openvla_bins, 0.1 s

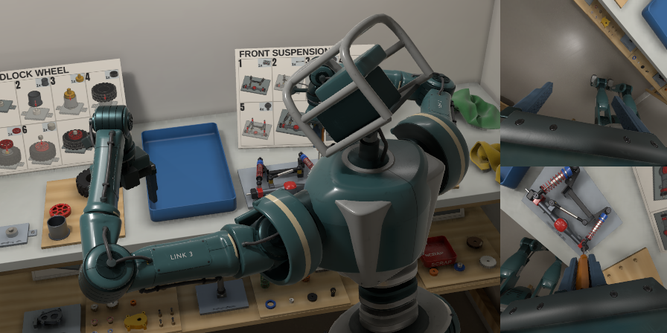R 183 -69 1899, 4 81 58, 33 -56 76, 20. L -252 85 1458, 4 81 58, 79 -38 49, 110. Base. Camera 1213, -3 -81 -58

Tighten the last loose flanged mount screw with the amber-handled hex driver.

129 130 129 128 131 130 35 128 128 128 128 128 128 255 128 128 128
